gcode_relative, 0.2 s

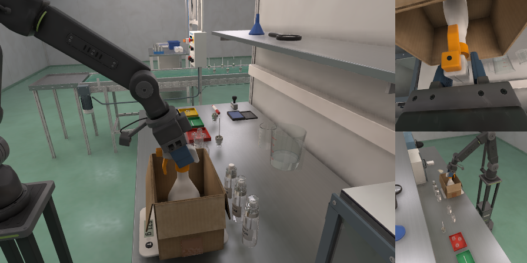R 443 -51 225, 39 0 -92, 0 100 0, 36. Camera 384 -565 522, 16 89 -42, 98 -19 -2

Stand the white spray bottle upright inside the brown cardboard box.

G91 G1 X0.0 Y0.0 Z0.0 A0.0 B0.0 C0.0 S61.9
